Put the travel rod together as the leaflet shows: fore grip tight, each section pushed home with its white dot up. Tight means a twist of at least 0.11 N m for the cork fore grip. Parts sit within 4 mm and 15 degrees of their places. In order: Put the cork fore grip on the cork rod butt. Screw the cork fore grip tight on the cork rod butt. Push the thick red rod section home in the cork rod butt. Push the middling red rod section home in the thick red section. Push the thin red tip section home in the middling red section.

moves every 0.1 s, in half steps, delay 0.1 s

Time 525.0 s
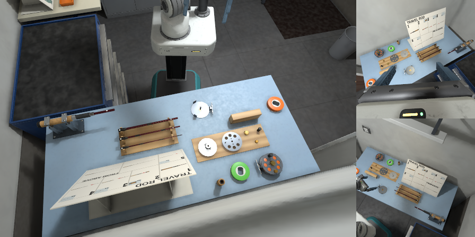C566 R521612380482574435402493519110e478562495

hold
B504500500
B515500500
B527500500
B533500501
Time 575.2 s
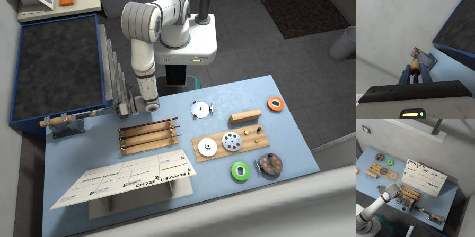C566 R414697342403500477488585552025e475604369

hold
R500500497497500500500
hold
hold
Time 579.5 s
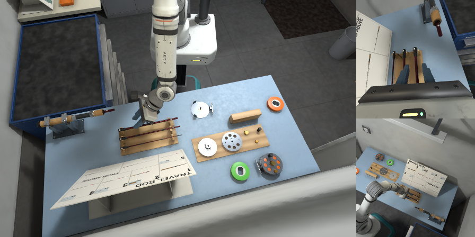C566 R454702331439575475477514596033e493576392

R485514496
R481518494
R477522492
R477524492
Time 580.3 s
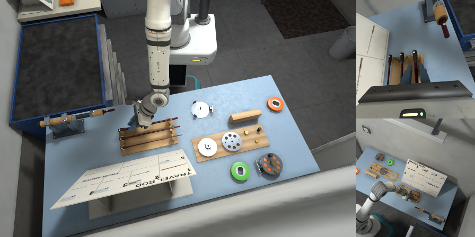C566 R447709329439575475478514596018e489582385

hold
hold
hold
R498498501500500500481
hold
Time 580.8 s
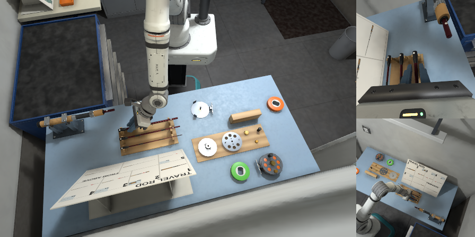C566 R447710329439575475477514596018e488582385

R500500500
hold
hold
hold
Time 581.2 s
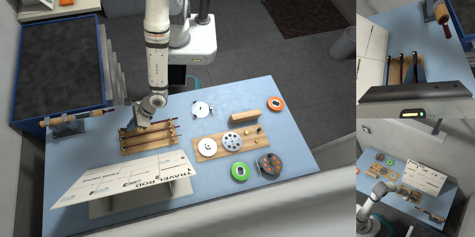C566 R446710329439575475477514596008e488582385

hold
R500496500
R500492500
R500482500
R500474500
R497466502
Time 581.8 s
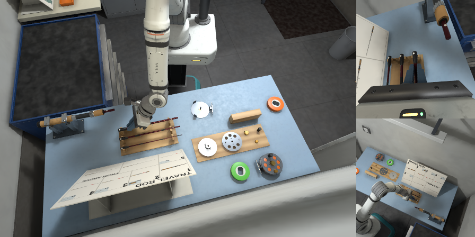C566 R447707329439575475477514596008e489580387

R495462506497500500500
R488456511494500499500
R480454517492500499500
R470454521488500496500
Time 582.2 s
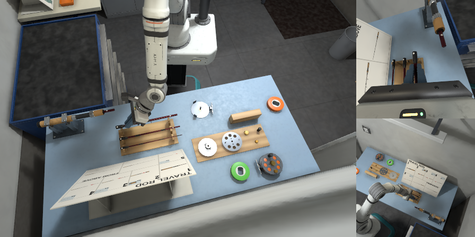C566 R445700330439574473477517596008e488574394

R464456525485500496500
R462458526483500497500
R462464526483500497500
R467472523486500498500
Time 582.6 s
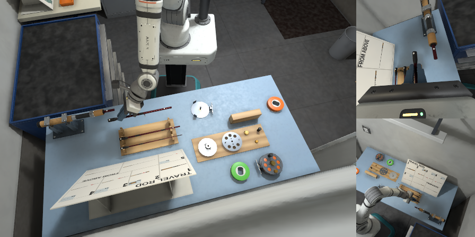C566 R438691335441573465478527594008e485569405

R472478519488500496500
R480484514492500499500
R489488508494500499500
R495494503
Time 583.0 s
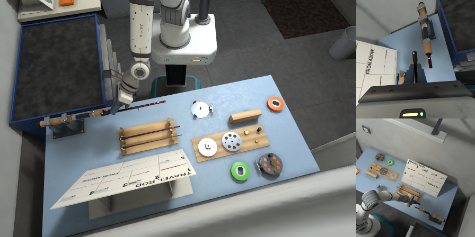C566 R433687338442571459478535591008e483566410

hold
hold
R500500500
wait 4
R507502503
R515504507
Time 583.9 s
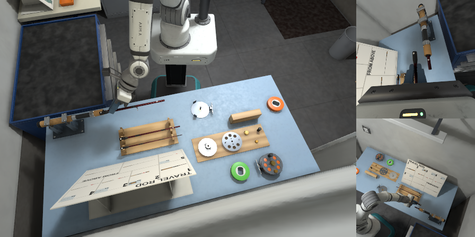C566 R433687338442571459478535591008e483566410

R529508514497500500500
R540514519
R546522524
R546526527499500498500
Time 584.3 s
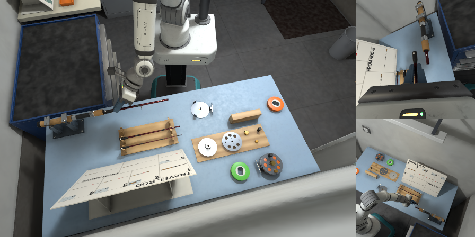C566 R439689341442570458478536591008e486566410

R537530528
R524530527
R510530522
R501526516
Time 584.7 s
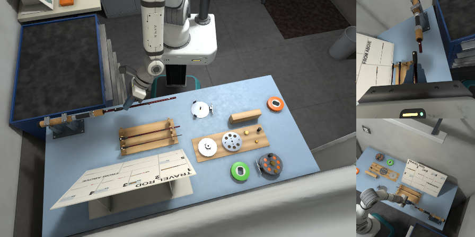C566 R445694347443570458479537590008e487567407

R497518509
R497510507
R498504504
hold
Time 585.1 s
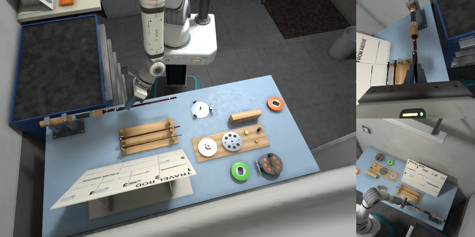C566 R445698349443570458479537590008e486569405

hold
R500500500498500501500
hold
hold
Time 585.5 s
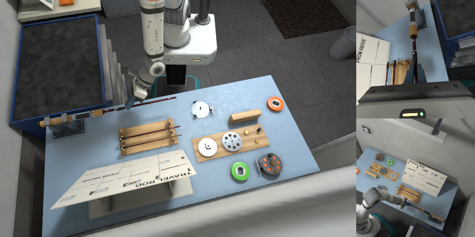C566 R445698349443570457479538590008e486569404

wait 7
R496498501
R493498500
R489498498
R488498496
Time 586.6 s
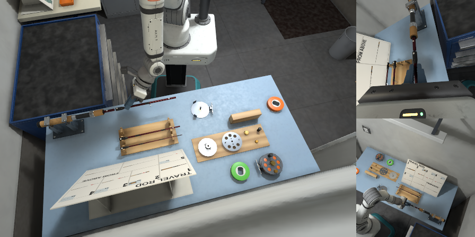C566 R444698349443570457479538590008e485569404

R488500496
R487500499
R488500496
R488498496
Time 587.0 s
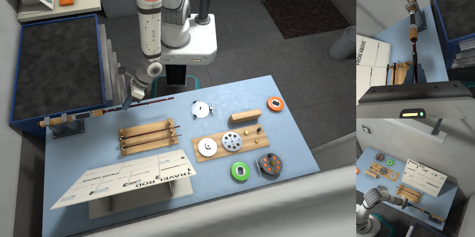C566 R441698348443570457479538590008e484569404

R488498496
R489500498
R486500498
R488500496
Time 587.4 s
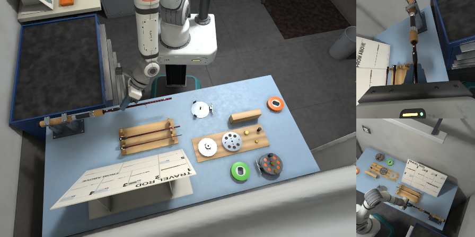C566 R439698348443570457479538590008e483569404

R489500498
R489500498
R486500498
R485498496
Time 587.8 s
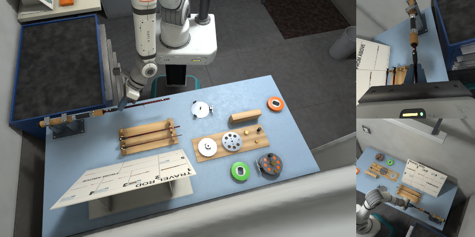C566 R437698347443570457479538590008e481569404

R482500495
R497500500500500500500
hold
hold
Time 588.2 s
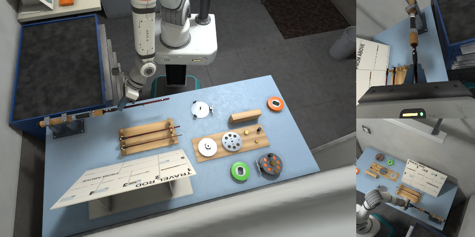C566 R437698347444571458479537590008e482569405

hold
hold
hold
hold
R499500498500502503500
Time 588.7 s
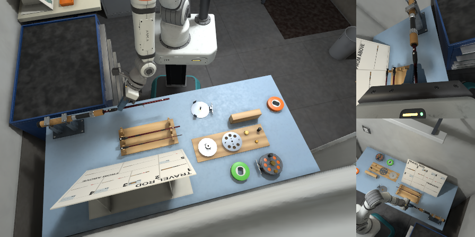C566 R437698347444571458479537590008e481569405

R500500500
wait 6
R503502500
hold
hold
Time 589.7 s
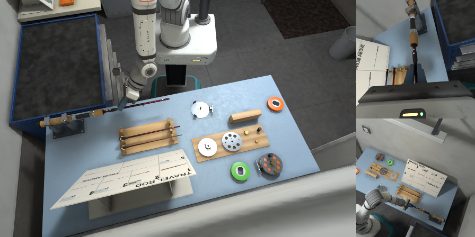C566 R437698347442570458479537590007e482570404

R500500500
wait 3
R500500500500500500515
R500500500500500500512
hold
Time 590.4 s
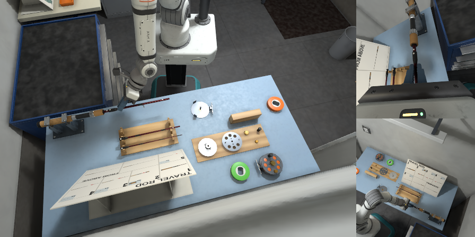C566 R437698347442570458479537590016e482570404

hold
R501498502
R504496502
R509492506
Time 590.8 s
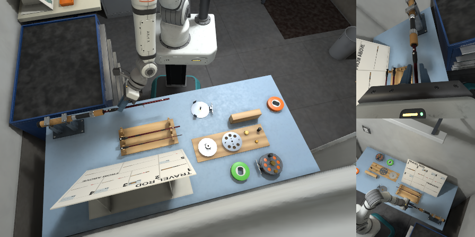C566 R437698347442570458479537590020e482569404

R513488508
R517482510
R522476511
R526472506
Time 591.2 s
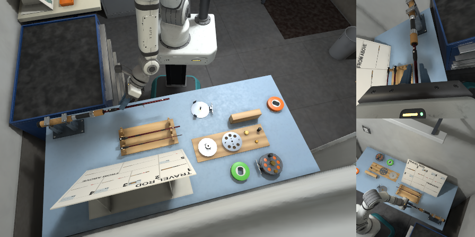C566 R441694349442570458479537590020e485567408

R530472494504500499500
R533478477508500501500
R535484456512500504500
R537496438515500504500
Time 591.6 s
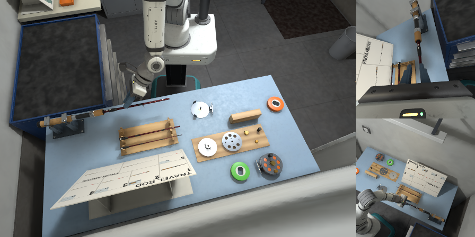C566 R447690345441571461479533592020e490565411

R535510422518500502500
R533522418518500502500
R528530422517500503500
R523534435515500504500
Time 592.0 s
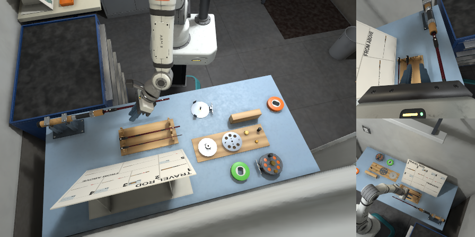C566 R454693330440574470478520595020e493571399

R517536451511498502500
R512532468506498501500
R506524481503500500500
R505516489
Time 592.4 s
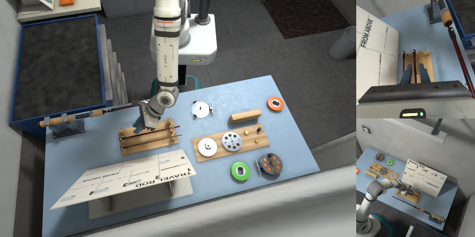C566 R456700322439575474478515596020e495578389

hold
hold
hold
hold
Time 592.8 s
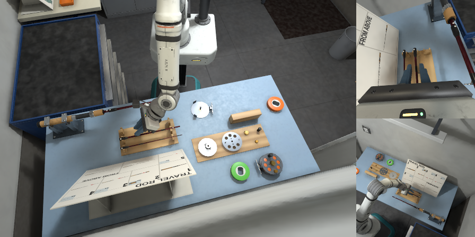C566 R457701322439575475478514596020e495579388

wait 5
R497504500
R493508497
R487516495501500502500
R481520491
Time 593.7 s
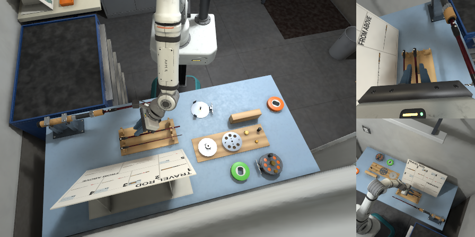C566 R456702321439575475478514596020e494580387

R479526490
R477528492
R480524492
R484520494
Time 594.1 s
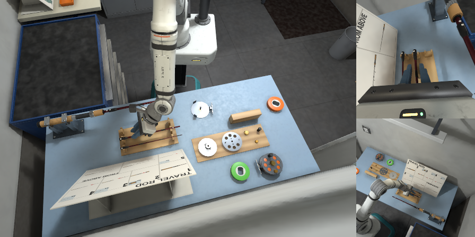C566 R451707320438575475478514597020e492584383

R489512495500498500500
R493508497
R496504498
hold
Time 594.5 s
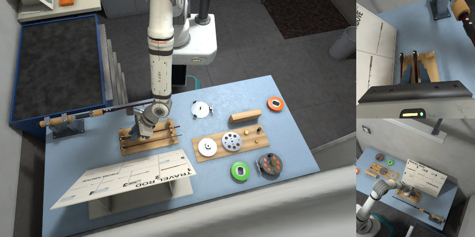C566 R449710319438575475477514596020e491585381

hold
hold
R501498502500500500480
hold
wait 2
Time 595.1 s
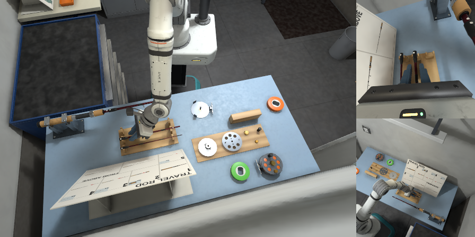C566 R449710319438575475477514596013e491585381

hold
hold
R498498501
R498494501
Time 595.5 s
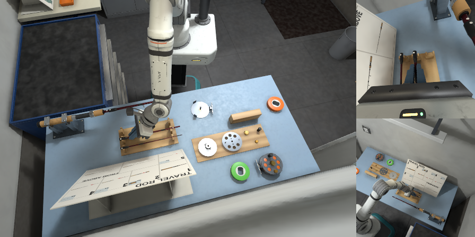C566 R449710319438575475477514596005e490585381

R500488500
R500482500
R501474502
R505464507
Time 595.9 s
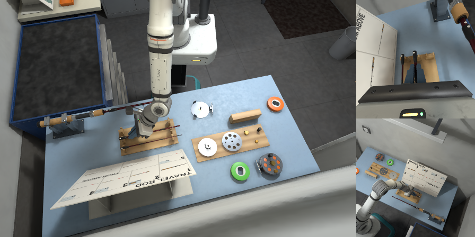C566 R449706319438575475477514596005e491583383

R515456514497500500500
R524450524493500497500
R537446535491500497500
R549446549488500496500
